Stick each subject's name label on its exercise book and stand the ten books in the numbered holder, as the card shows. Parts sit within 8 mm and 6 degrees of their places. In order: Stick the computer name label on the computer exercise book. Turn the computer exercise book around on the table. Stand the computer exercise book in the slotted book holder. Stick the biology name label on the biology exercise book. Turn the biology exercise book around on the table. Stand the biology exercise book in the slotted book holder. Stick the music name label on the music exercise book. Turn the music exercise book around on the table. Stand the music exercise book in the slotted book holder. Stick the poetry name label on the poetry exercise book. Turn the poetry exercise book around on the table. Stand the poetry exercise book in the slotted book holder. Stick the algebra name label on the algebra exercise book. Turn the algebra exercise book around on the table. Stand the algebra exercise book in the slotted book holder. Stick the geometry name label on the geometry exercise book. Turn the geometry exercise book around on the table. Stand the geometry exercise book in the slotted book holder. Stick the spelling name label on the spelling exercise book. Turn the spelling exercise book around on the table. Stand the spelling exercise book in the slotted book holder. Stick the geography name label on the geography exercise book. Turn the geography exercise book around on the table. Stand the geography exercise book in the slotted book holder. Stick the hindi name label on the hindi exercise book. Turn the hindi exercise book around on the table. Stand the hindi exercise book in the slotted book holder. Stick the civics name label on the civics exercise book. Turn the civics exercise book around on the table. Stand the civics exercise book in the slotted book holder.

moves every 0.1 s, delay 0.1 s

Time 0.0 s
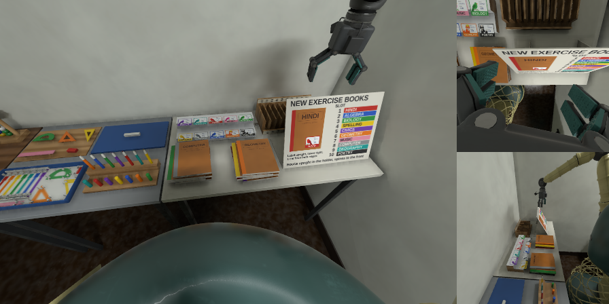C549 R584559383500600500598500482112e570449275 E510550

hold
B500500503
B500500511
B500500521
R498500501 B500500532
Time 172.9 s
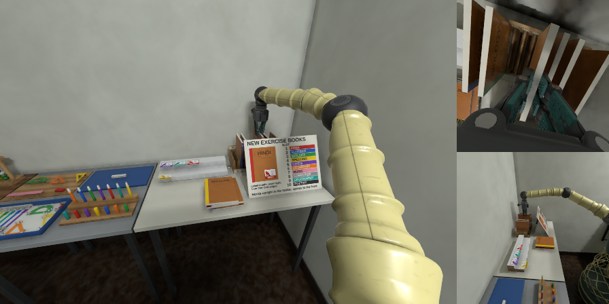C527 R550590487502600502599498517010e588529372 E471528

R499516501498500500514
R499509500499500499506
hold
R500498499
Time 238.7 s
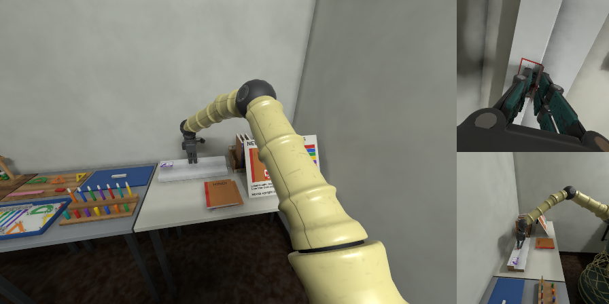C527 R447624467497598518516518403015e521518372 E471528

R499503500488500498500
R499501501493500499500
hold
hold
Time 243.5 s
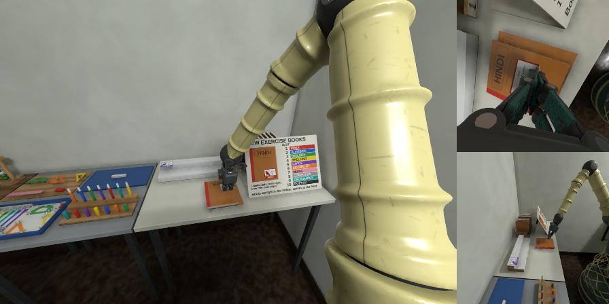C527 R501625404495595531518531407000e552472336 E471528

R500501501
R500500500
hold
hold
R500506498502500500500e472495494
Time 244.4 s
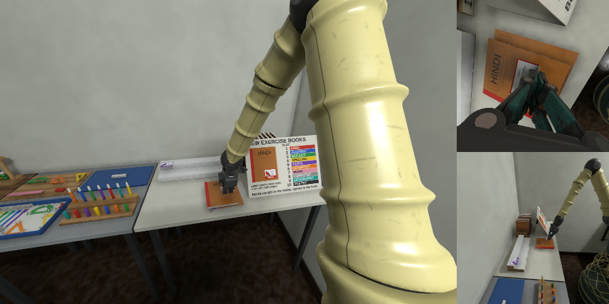C527 R501629403494595532518532407000e541472335 E471528

R502511494483500497500e556529533
R499510496483500497500
R499510497484500497500
R501508499487500498500
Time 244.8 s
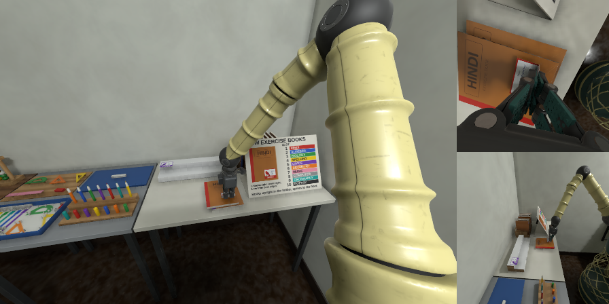C527 R501634400499599511518511402000e560482346 E471528

R501507500491500499500
R500506500495500499500
R500508499498500499508
R500508499
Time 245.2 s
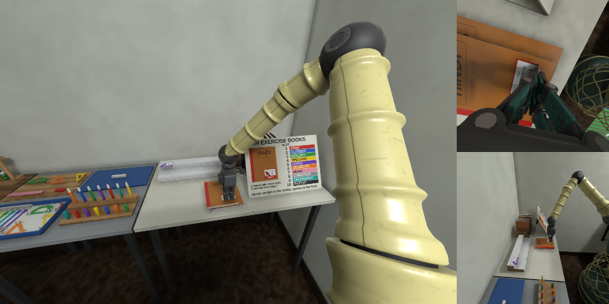C527 R502636400501600496518496402000e567490353 E471528

R500508499
hold
hold
hold
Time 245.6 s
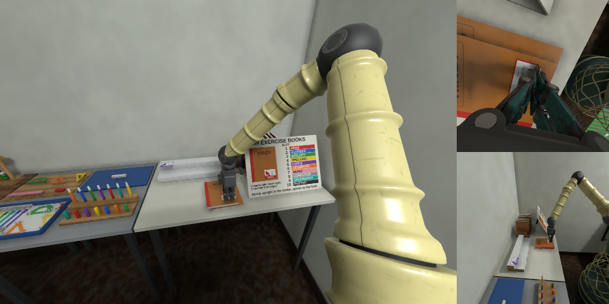C527 R502637400501600496518496402003e566491354 E471528

hold
R499499500e504501500
R499494500500500500540
R499487501503500501540
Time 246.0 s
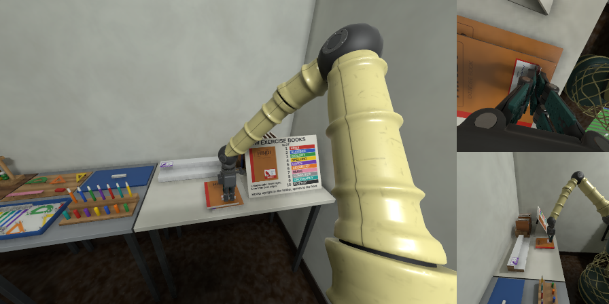C527 R502637400501600496518495402004e567491354 E471528

R498483503505500501540
R495487509503500501540
R494496516501500500540e499505506
R495505521500500500540e497511511
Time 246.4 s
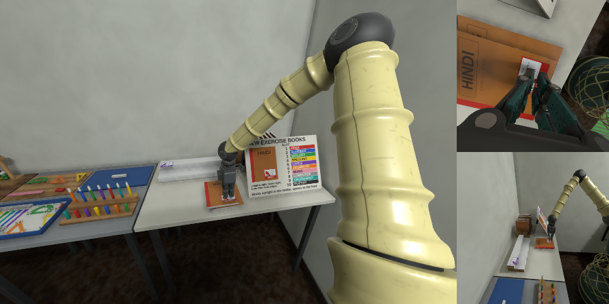C527 R501631402500600500519500402018e567487351 E471528

R495509520500500500540e494513513
R496513516500500500540e493513513
R498516511500500500540e492512512
R499517506501500500518e493510509
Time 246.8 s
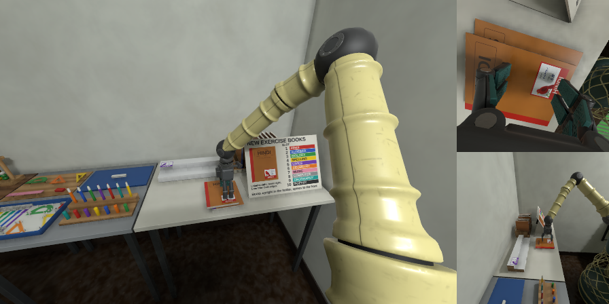C527 R499635410500600500518500402094e565493356 E471528

R499515502
R499510500
R500507500500499500500
R500504499500494500500
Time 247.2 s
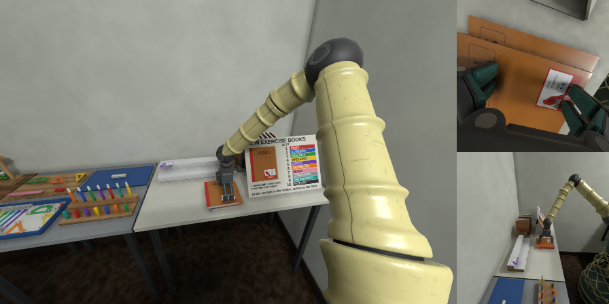C527 R498641412500600500519500402112e562496359 E471528

R501505497500488500500
R501505495500481500500e511507504
R500504494500475500500e515509505
R499504495500470500500e516512506
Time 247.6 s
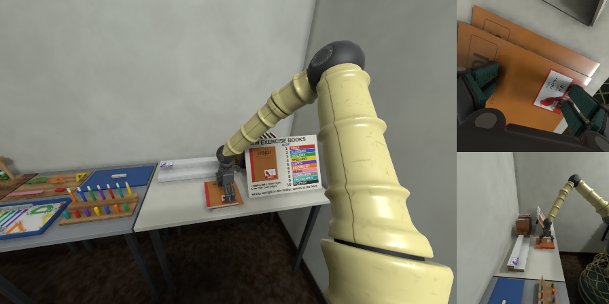C527 R498641411500600500534500406112e565498360 E471528

R498504495500467500500e517514507
R498505496500466500500e517515507
R497505498500466500500e515516507
R496505499500465500500e515516507
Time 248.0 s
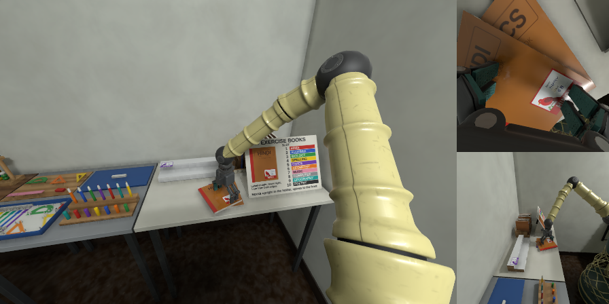C527 R497641409500600500573500431112e572502362 E471528

R495505500500465500500e512516508
R495505501500466500500e510516508
R494505501500466500500e508516508
R493505500500466500500e507515507
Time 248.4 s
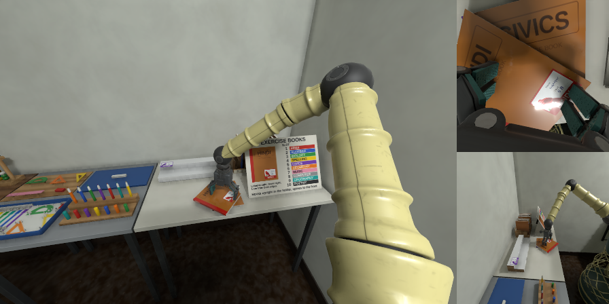C527 R495641409500600500597500475112e578509365 E471528

R493505499500466500500e506514507
R493505495500465500500e505513506
R493505493500465500500e505512505
R493504490500466500500e505511505
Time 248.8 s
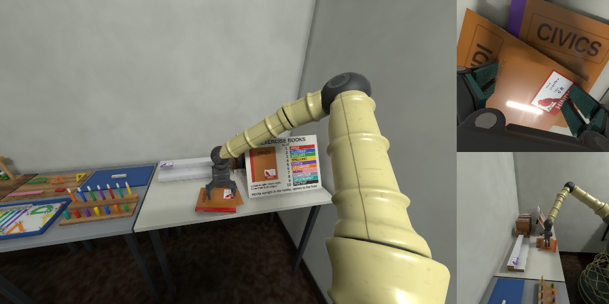C527 R492641409500600500597500526112e581514367 E471528

R493504487500467500500e505509504
R494504485500470500500e504507503
R496504484500474500500e504506502
R498505484500480500500
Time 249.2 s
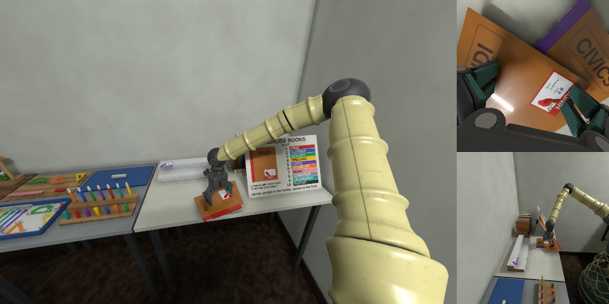C527 R489641404500600500574500567112e583517368 E471528

R499505486500486500500
R500506491499492500500
hold
hold
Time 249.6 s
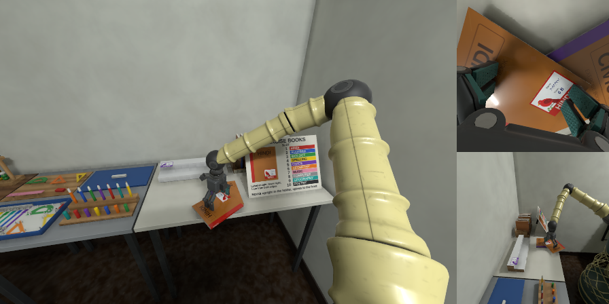C527 R488641399500600500558500582112e584518368 E471528

R501491498502499500500
R502476497505497499489e506486489
R501467494514492497500e501471482
R500469489522488494477e489459477
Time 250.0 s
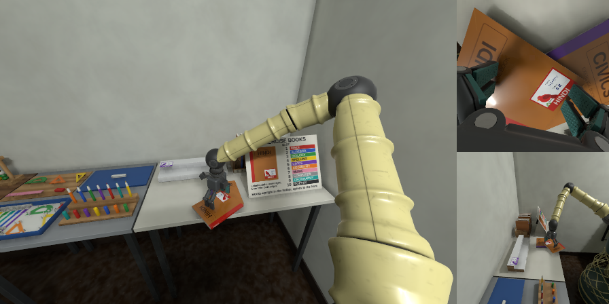C527 R488637398501600504556496583111e585514365 E471528

R498476485526489491500e472454477
R497484483526494490488e456457481
R494489479525503490500e439462485
R491492474524512491486e425471489
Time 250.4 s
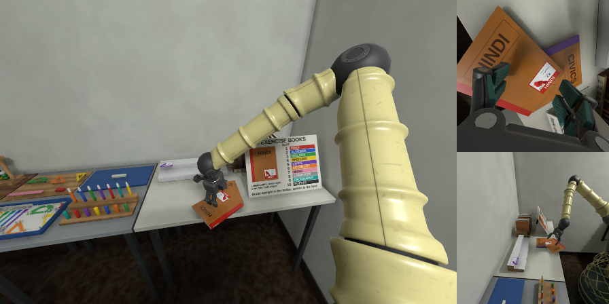C527 R488626393509592539541461582079e575497357 E471528

R485494468523518492500e422493502
R481496463521521491486e424516517
R478500462516519488500e424526519
R475503463510516485500e418521507
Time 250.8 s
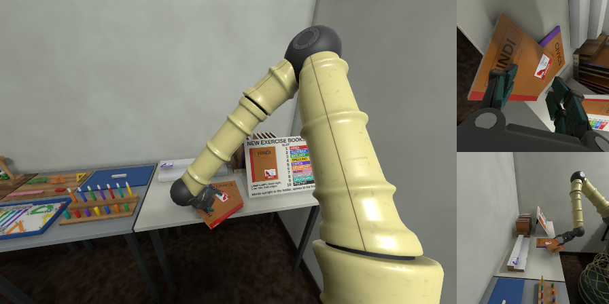C527 R483623380532572562550432553054e544493358 E471528

R474505464507514484500e413516493
R476511467507512482500e409520487
R481519472508510480491e411528485
R488522482508507482500e421526479
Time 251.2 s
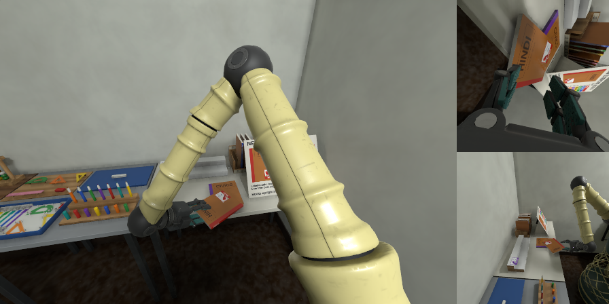C527 R472626365559552561541415533053e507501357 E471528

R496520492508504487500e436517473
R501512497505501493500e463508481
hold
hold
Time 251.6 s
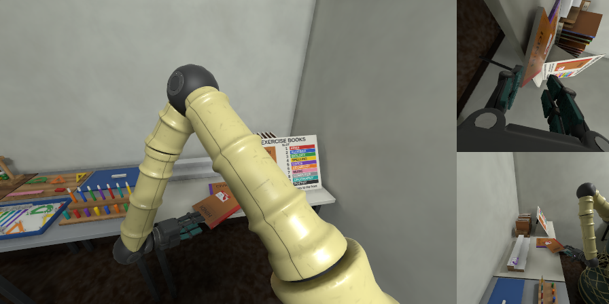C527 R470633360572532561525405521044e481509348 E471528

hold
hold
hold
hold
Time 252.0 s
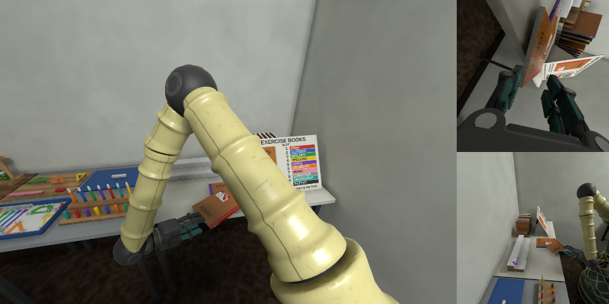C527 R469633360572532561525405521044e480509348 E471528

R501501500
hold
hold
hold
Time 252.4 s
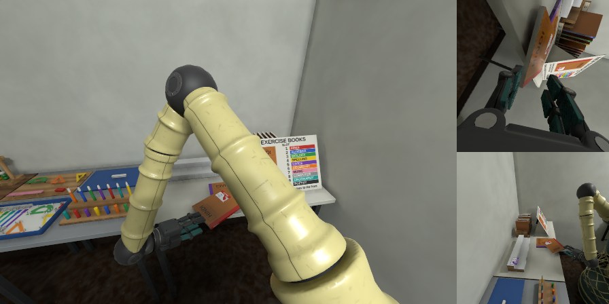C527 R470634360572533561525405521044e480509348 E471528

R504506503504500496500
R508512507507500492500
R513513511506500493500
R517510514503500496500e498512507
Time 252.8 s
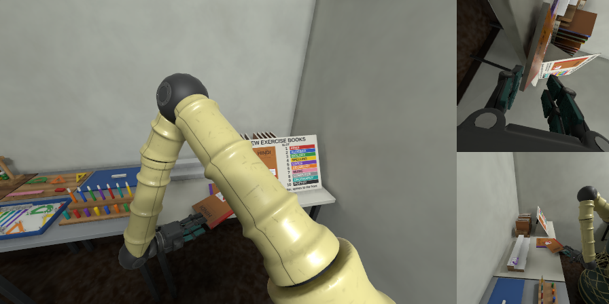C527 R472637362574523563518403515044e475513347 E471528

R518507514e506507510
R515505512500500500460e508502508
R507498507500500500460e506496502
R500491501500500500462e505493498
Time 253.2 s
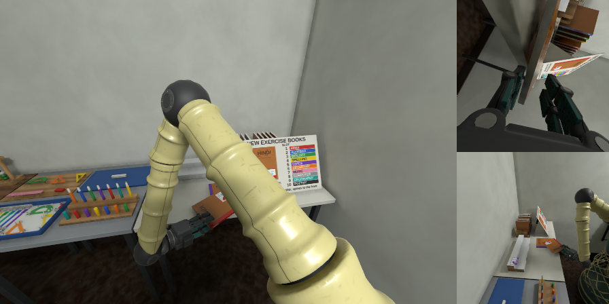C527 R479640367575521563516402514028e476516350 E471528

R498483499e505486494
R499482499e502480487
R499487500e500484488
hold
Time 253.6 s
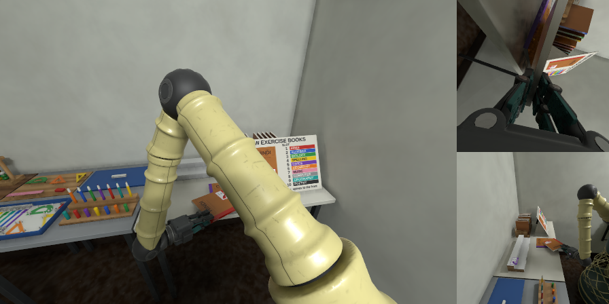C527 R479634368575520563515402513011e477511347 E471528

hold
hold
hold
R501483502500501502500
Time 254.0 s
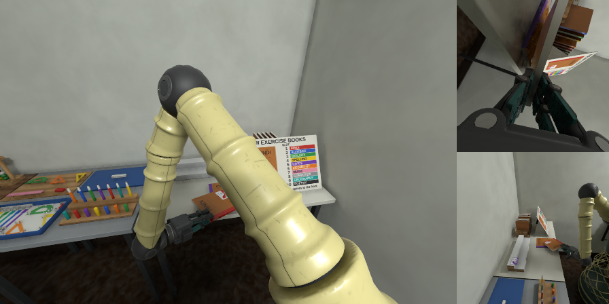C527 R479633368575521563516402514010e477509346 E471528

R502467507499501506500e530467494
R503455515498503513500e554455498
R505451525498506518500e572453501
R506452532497509522500e584459503
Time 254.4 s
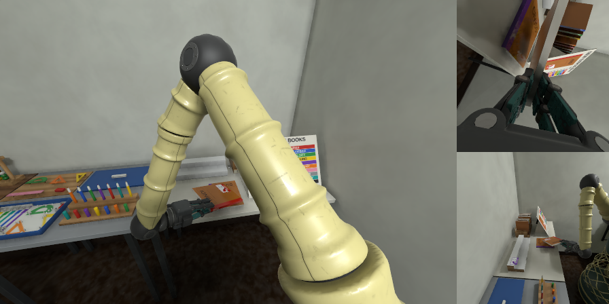C527 R479618373573533560530406516010e491497345 E471528

R506455535496510524500e588469504
R506457538495511525500e586480505
R508459540495512524500e582490505
R510458541494511521500e574498504
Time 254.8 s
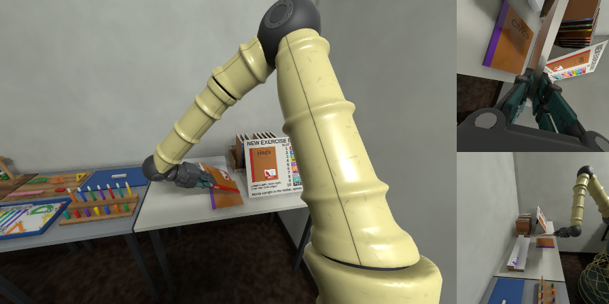C527 R482599388563564544565425515010e529483347 E471528

R511457541494510518500e566502503
R511456541494508516500e556505502
R512457541494506515500e546508501
R513458540495504513500e539509501
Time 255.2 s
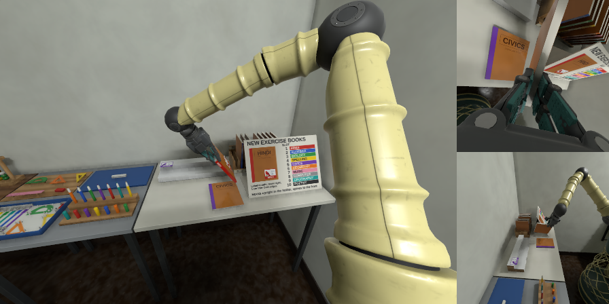C527 R487581406547584528585448512010e559484348 E471528

R514458538495503511500e531509502
R514457538496502510500e525509503
R515457539496500510500e520509503
R516458539497499509500e516509503
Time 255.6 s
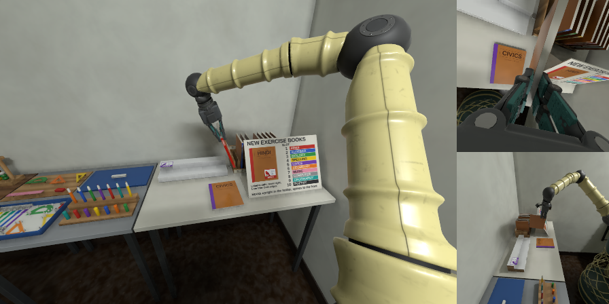C527 R494562423532593518593466512010e574488349 E471528

R518458539497500509500e512509504
R518458539498500510500e509508505
R520458539499499510500e506508505
R522461539501499509500e505508505
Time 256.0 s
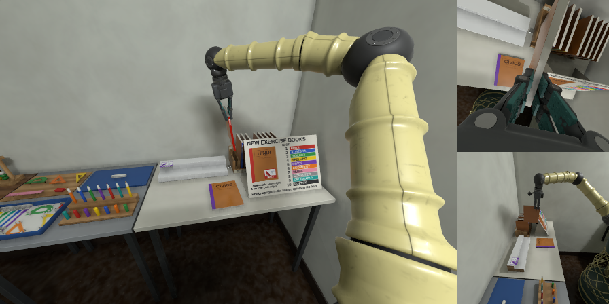C527 R502544441517598513597481514010e580492351 E471528

R524465540502499509500e503509507
R524478543500499509500
R523494545499499508500
R513517537497499504500
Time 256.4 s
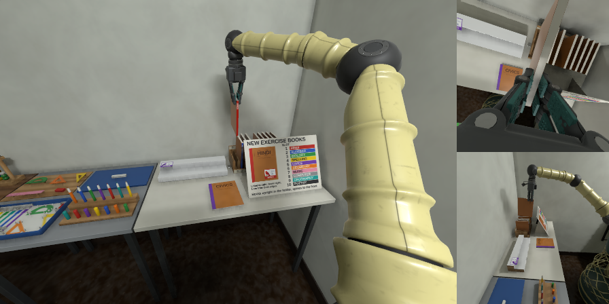C527 R513532459502599511599496516010e580497356 E471528

R503533523496500500500
R497539513496500498500e493519514
R496538508497500499500e497518513
R498538506497500499500e500516509
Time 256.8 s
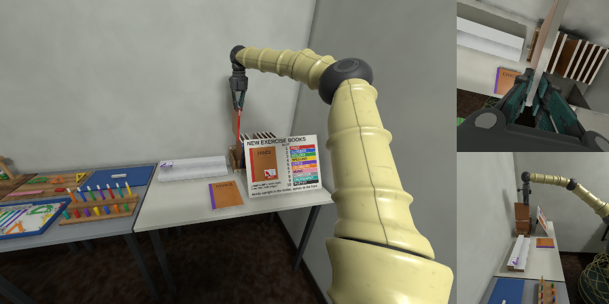C527 R515546469501600505599498517010e575505363 E471528

R499538505498500499500
R498535504498500499500
R499529503498500500500
R499517502
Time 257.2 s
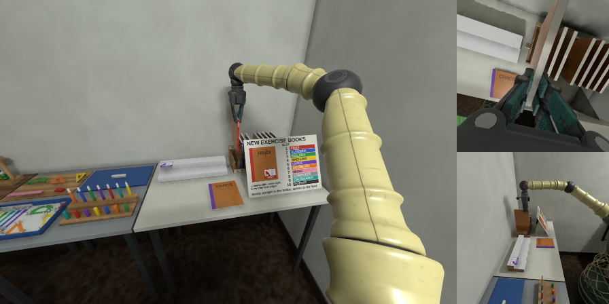C527 R514562471502600500599498517010e574512367 E471528

hold
hold
hold
hold
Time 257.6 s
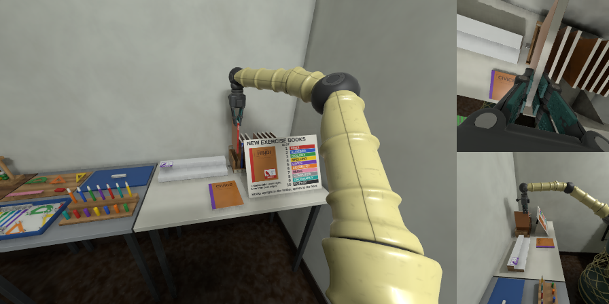C527 R514565472502600500599498517010e574513368 E471528

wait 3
R499498499
R499498499
hold
hold
R500512499
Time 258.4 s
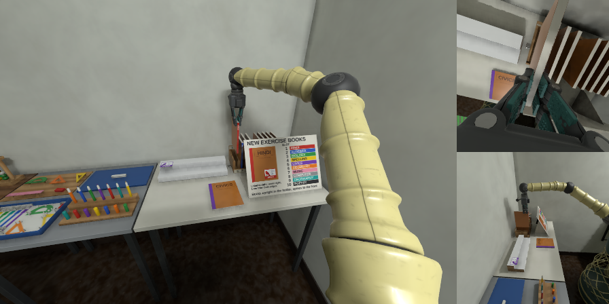C527 R514565472502600500599498517010e574513368 E471528

R500526499e508510504
R500533501501500500500e509513505
R500532504502500500500e507512505
R498530503502500501500
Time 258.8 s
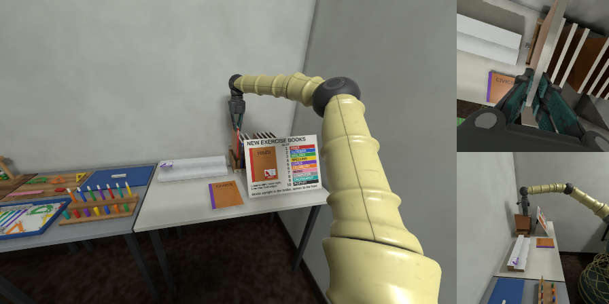C527 R514575472502600501599498517010e577517369 E471528

R498529502
R499526500501500500500
R500523500
R500520500500500500500
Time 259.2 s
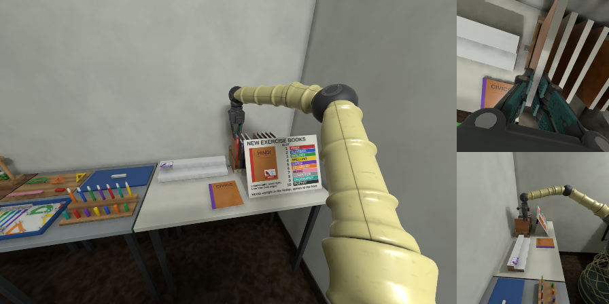C527 R514588473501600502599498517010e578521371 E471528

R499518500499500500514
R499510500499500500506
hold
hold
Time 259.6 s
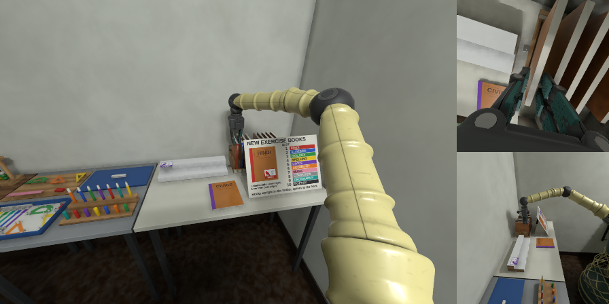C527 R514596474502600500599498517024e578523373 E471528

hold
hold
R499486499e499498500
R498471499e498493497
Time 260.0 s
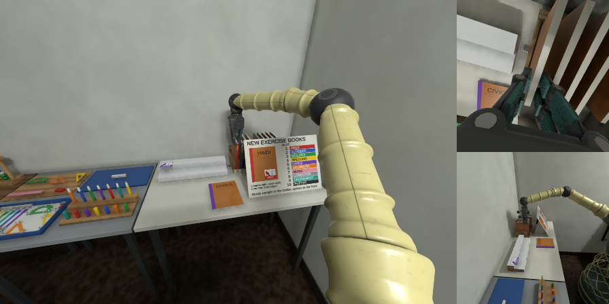C527 R514595474502600500599498517017e578523373 E471528

R494459498503499499500e496484493
R487456496507499498506e496478490
R472471490515498496500e500473485
R459491485523499496515e502471483
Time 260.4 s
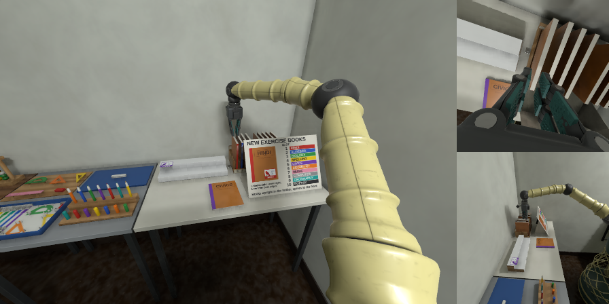C527 R510579473503600508598495518021e577517370 E471528

R450506482525505500500e498473484
R446511482524510506507e491476487
R447513483521514511500e486480490
R449514484519515515500e481482492
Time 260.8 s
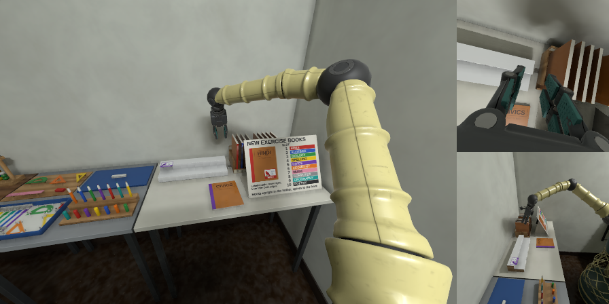C527 R488581466504591542600493505039e575506364 E471528

R451514486517515517500e477485494
R453514487515515519500e474488496
R452514487512516521500e470492498
R449514486509517522500e465496501
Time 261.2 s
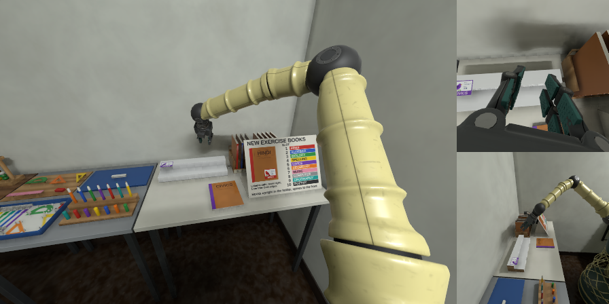C527 R467587460496578563597519483039e564499361 E471528

R447514486505519523500e462502505
R446516487501520523500e461508509
R446516489495521523500e461514511
R446517489489522522500e461519512
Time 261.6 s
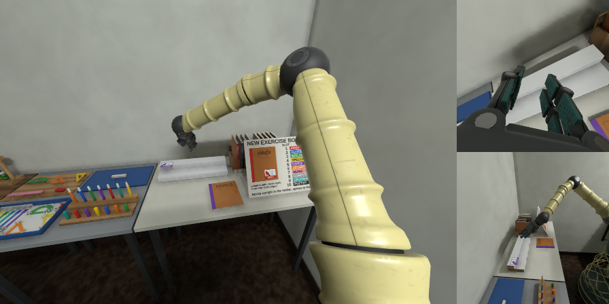C527 R444593455490572569576550459038e548500363 E471528

R448517489484524519500e460524513
R450517489481525516500e459528513
R452521492480524514500e458533513
R454527496481523511500e455538512
